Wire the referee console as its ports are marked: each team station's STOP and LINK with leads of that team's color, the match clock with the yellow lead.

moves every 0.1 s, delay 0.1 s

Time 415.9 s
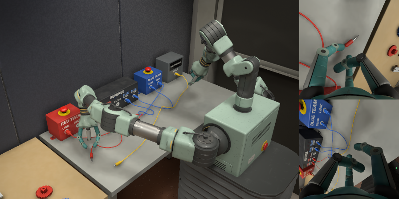C531 R560709649464586535563550441033t500528602i520511646m481512647e569614575 L433741541508591459518458411033t500472602i519489647m480489647e466678506

L505516488
L504513491
L503510494
L503508496
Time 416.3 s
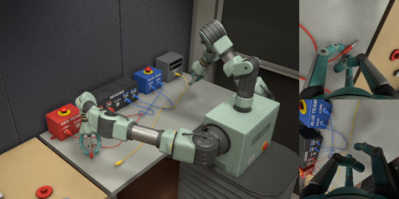C531 R560709649464586535563550441033t500528602i520511646m481512647e569614575 L434746538508591459518458411033t500472602i519489647m480489647e464680501

hold
hold
Li501498500m500499500
Li502497500m501498500
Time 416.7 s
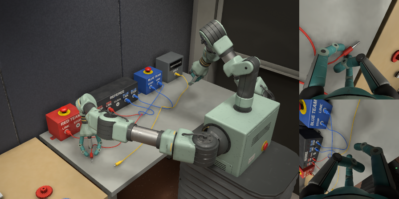C531 R560709649464586535563550441033t500528602i520511646m481512647e569614575 L434747538508591459518458411032t500472602i519490646m480489646e464681501

Li502496500m501497501
Li503495500
Li502495501m500496501
Li502496502m500496501
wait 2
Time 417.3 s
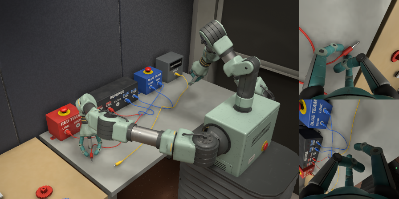C531 R560709649464586535563550441033t500528602i520511646m481512647e569614575 L434747537508591459518458411034t500472602i520487646m481489647e464681501

L502501499i500502501m499500500
Li493506501m506505500
Li493507501m507506501
Li493506501
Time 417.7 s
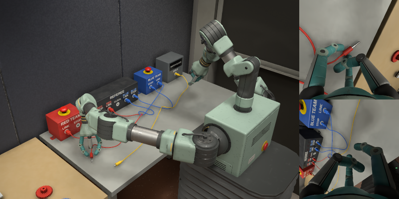C531 R560710649464586535563550441033t500528602i520511646m481512647e569614575 L434748538508591459518458411029t500472602i517491647m483491647e464681501

Li492504500
Li491503500m503501500
Li490501500
Li487500498
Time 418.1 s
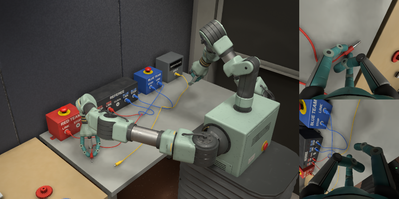C531 R560709649464586535563550441033t500528602i520511646m481512647e569614575 L434748538508591459518458411021t500472602i511496649m486495648e464681501

Li484500494
Li483498492
Li487495494m505500499
Lt500500499i491493495
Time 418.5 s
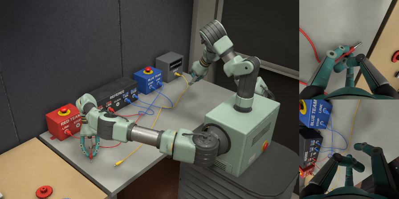C531 R560709649464586535563550441033t500528602i520511646m481512647e569614575 L435747538508591459518458411020t500472602i506496648m483496649e464681501

Li494492497
hold
hold
hold
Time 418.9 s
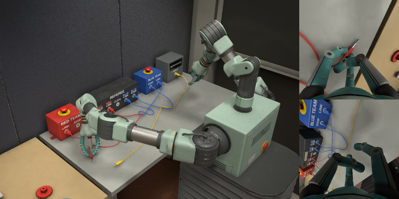C531 R560709649464586535563550441033t500528602i520511646m481512647e569614575 L434747538508591459518458411022t500472601i507491647m483495649e464681501

Lt500500501i497508496m507499497
Li491513492m519505491
hold
Li490505494m516504493
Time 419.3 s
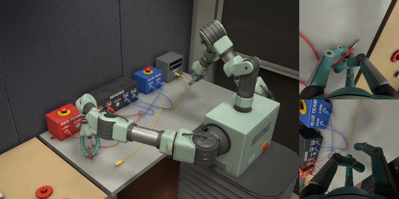C531 R560710649464586535563550441033t500528602i520511646m481512647e569614575 L434748537508591459518458411019t500472602i510499646m486497647e464681501

Li488499495m512502495
Li488496496m511502495
Li489496496m511503495
hold
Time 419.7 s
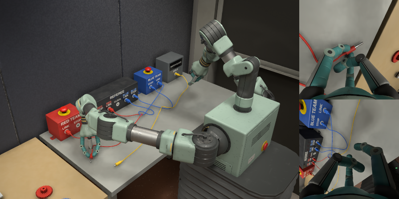C531 R560709649464586535563550441033t500528602i520511646m481512647e569614575 L434748537508591459518458411019t500472602i510499646m486498647e464681501

hold
hold
hold
hold
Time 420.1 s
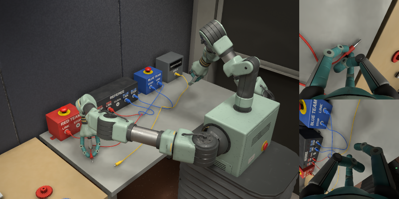C531 R560709649464586535563550441033t500528602i520511646m481512647e569614575 L434748537509591459518458411019t500472602i510497646m486498647e464681501

hold
hold
hold
L501498500
hold
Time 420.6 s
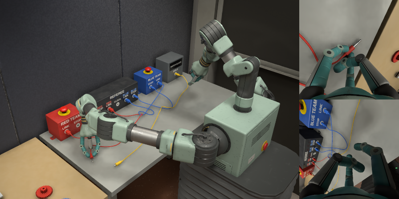C531 R560709649464586535563550441033t500528602i520511646m481512647e569614575 L434748537509591459518458411019t500472602i510497646m486498647e464681501

hold
hold
hold
Li491503495m512500496
Lt500500498i484506490m519503490
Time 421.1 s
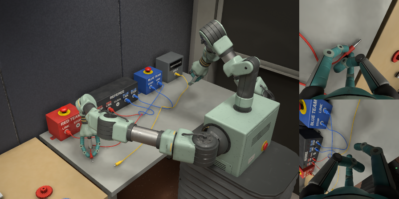C531 R560709649464586535563550441033t500528602i520511646m481512647e569614575 L434748538509591459518458411019t500472602i510497646m486498647e464681501

hold
Li484503491m518503491
hold
Li484501492
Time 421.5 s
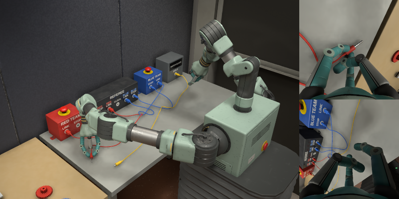C531 R560709649464586535563550441033t500528602i520511646m481512647e569614575 L434748538509591459518458411018t500472600i510500645m487499646e464681501

Lt500500501m517503492
hold
hold
L501492500
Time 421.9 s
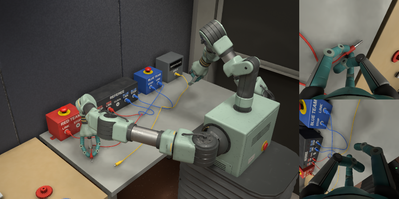C531 R560709649464586535563550441033t500528602i520511646m481512647e569614575 L434748538509591459518458411018t500472601i510500645m487499646e464681501

L501485500500501500500
L501473502500503500500
L500465505500508500500
L500462508500517500500
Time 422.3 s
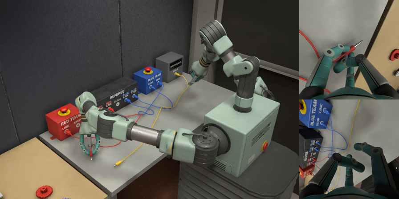C531 R560709649464586535563550441033t500528602i520511646m481512647e569614575 L434742538508591459516458411018t500472601i510500645m487499646e464677501

L500463511500528500500
L500465514500535500500
L499466516500539500500
L499469518500540500500
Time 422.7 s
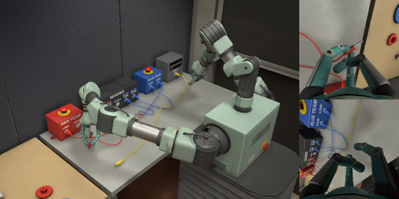C531 R560709649464586535563550441033t500528602i520511646m481512647e569614575 L433732542494591459487458410018t500472601i510499645m487499646e465672501

L498473518500541500500
L498479518500541500500
L498485516500541500500
L499490515500540500500
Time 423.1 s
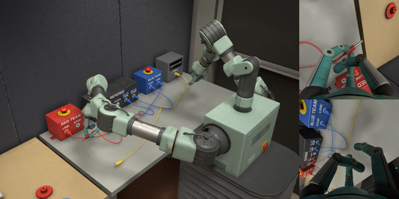C531 R560709649464586535563550441033t500528602i520511646m481512647e569614575 L432725548478591465450459424018t500472601i510500645m487499646e464671500

L499493514500540500500
L498495515500540500500
L498496515500541500500
L498498515500541500500
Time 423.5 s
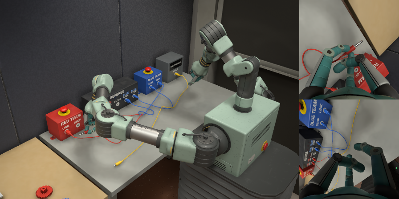C531 R560709649464586535563550441033t500528602i520511646m481512647e569614575 L430724553466591477423459451018t500472601i510500645m487499646e463676497

L498498515500541500500
L498499514500541500500
L497499514501541500500
L497501514501541500500
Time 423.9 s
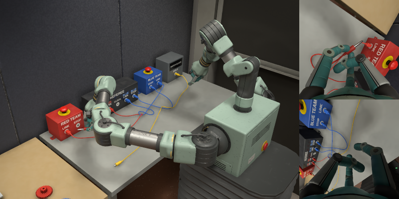C531 R560709649464586535563550441033t500528602i520511646m481512647e569614575 L429724558460591494409459488018t500472601i510500645m487499646e461683493

L496501516501541500500
L496503517500541500500
L496504517500541500500
L496506516500541500500
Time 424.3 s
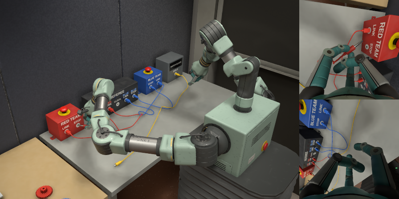C531 R560709649464586535563550441033t500528602i520511646m481512647e569614575 L428725564462592511412460527018t500472601i510500645m487499646e461690490

L495507515501540500500
L494512515501533501500
L492517515501525501500
L491524515
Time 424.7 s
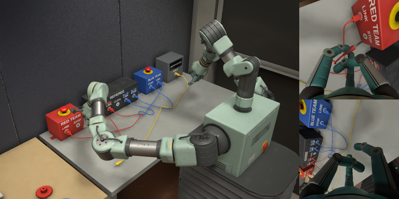C531 R560709649464586535563550441033t500528602i520511646m481512647e569614575 L426728569469592525428460556018t500472601i510500645m487499646e462696489

L490528514
L491528512500503500500
L492523509
L495514505
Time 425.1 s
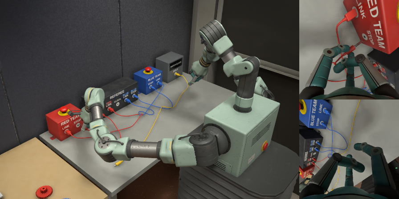C531 R560709649464586535563550441033t500528602i520511646m481512647e569614575 L422737573470592527432460561018t500472602i510499645m487499646e463701493

L498507502
hold
hold
hold
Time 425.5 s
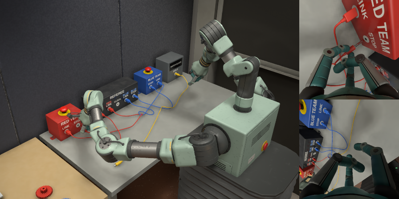C531 R560709649464586535563550441033t500528602i520511646m481512647e569614575 L421739574470592527432460561018t500472601i510499645m487499646e464702494

hold
hold
hold
hold
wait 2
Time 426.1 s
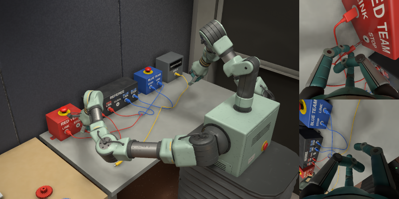C531 R560709649464586535563550441033t500528602i520511646m481512647e569614575 L422739574470591527432460561018t500472602i510499645m487499646e464702494

L499497502499501500500
L498496504498502499500
L498496505498503499500
hold
L499498502
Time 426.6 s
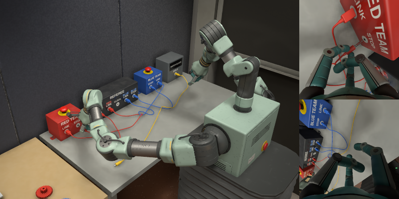C531 R560709649464586535563550441033t500528602i520511646m481512647e569614575 L421739575472592526433461563018t500472601i510499645m487499646e464701496

L499498501
L498498502
L497498503
L496498505
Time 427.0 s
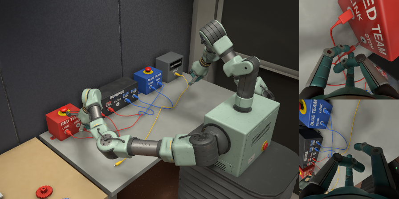C531 R560709649464586535563550441033t500528602i520511646m481512647e569614575 L420739576472592526433462564018t500472601i510499645m487499646e465700498

L495498505
L495497505
L496497505
L496497505
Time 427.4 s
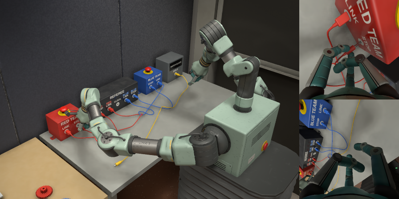C531 R560709649464586535563550441033t500528602i520511646m481512647e569614575 L418739577472592526433462564018t500472601i510499645m487499646e465699500

L496498505
L496498505
L496498504
hold
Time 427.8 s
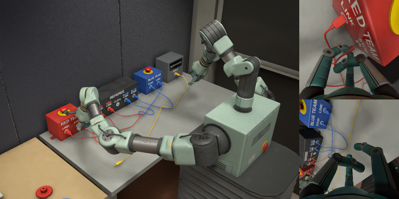C531 R560709649464586535563550441033t500528602i520511646m481512647e569614575 L417738579472592526433462564019t500472601i510497646m487497647e466698503

L499499501
hold
hold
hold
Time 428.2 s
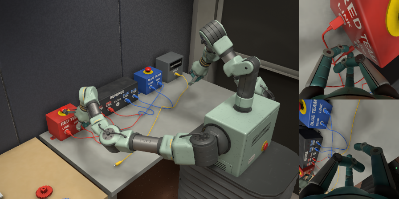C531 R560709649464586535563550441033t500528602i520511646m481512647e569614575 L416738579472592526433462564019t500472602i510497646m487497647e466698503

hold
hold
hold
hold
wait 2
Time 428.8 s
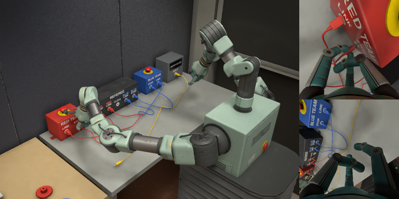C531 R560709649464586535563550441033t500528602i520511646m481512647e569614575 L416738579472592526433462564019t500472601i510497646m487497647e466698503

Lt500500501i508496499m492495499
hold
Lt500500499i508495499
Lt500500498i509494500m492494500
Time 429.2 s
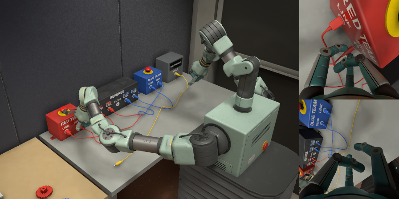C531 R560710649464587535563550441033t500528602i520511646m481512647e569614575 L416739580472592526433462564028t500472602i517494644m481493646e466698503

Li505495501m497496500
L502498499i502496502m500497501
hold
Lt500500501i499499501
Lt500500502
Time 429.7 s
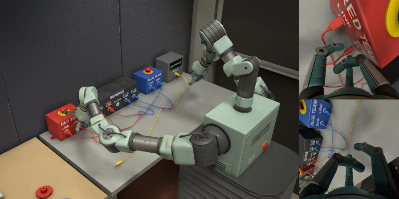C531 R560709649464586535563550441033t500528602i520511646m481512647e569614575 L416738580472592526433461564034t500472601i521488646m479489647e466698503

Li499500500m501500500
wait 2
L504499496503499502500
L507499493505499505500
L510500489507499507500
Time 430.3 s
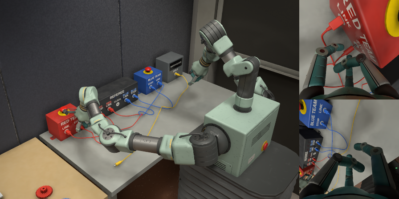C531 R560709649464586535563550441033t500528602i520511646m481512647e569614575 L416738579471592527433460563034t500472602i520489646m480489647e466699501

L512500489508500508500
hold
L507499495
hold
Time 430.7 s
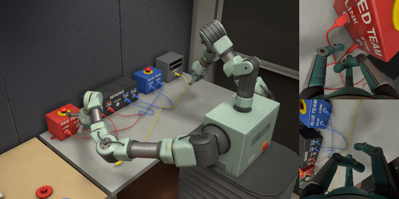C531 R560709649464586535563550441033t500528602i520511646m481512647e569614575 L418739577464587533436451560034t500472602i520488646m480489647e464704492

hold
hold
hold
Li492505501m508504500
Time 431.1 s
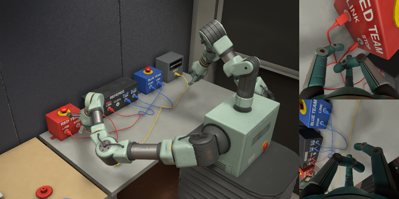C531 R560709649464586535563550441033t500528602i520511646m481512647e569614575 L419739577464587534437450559034t500472602i520488646m480489647e464704492

Lm508504501
Li492504501m508504501
Li491505499m509505499
hold
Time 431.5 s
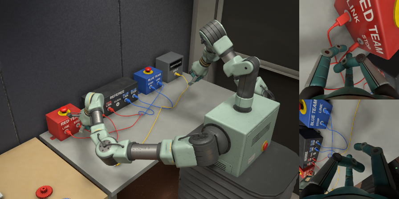C531 R560709649464586535563550441033t500528602i520511646m481512647e569614575 L419739576464587534437451559021t500472602i511493647m488493648e464704492

hold
Li496502499m507503498
Li494503498m509504496
Li491504497m512505495
